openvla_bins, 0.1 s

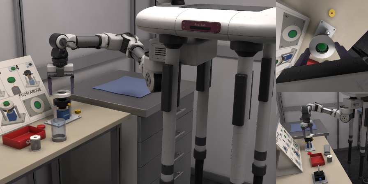R -338 -2 1780, 0 96 27, 99 -4 15, 82. Base. Camera 644, 0 -96 -29

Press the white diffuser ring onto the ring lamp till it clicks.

128 130 128 128 128 128 163 128 128 128
